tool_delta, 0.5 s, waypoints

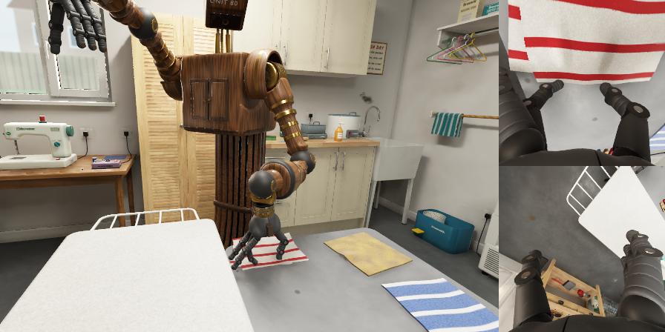R -405 -114 628, 0 100 0, 88 0 -47, 126, tips 0 -75 145, 23 74 147, 0 74 147, -23 74 147. L 66 450 673, 10 99 3, 96 -11 24, 57, tips 0 38 145, 23 -103 129, 0 -36 146, -23 -102 129. Camera 1220, 1 24 97, 100 -3 0

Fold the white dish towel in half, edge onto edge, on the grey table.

R500500500 L500499502500500500501t500500500i500500500m500499500r500500500
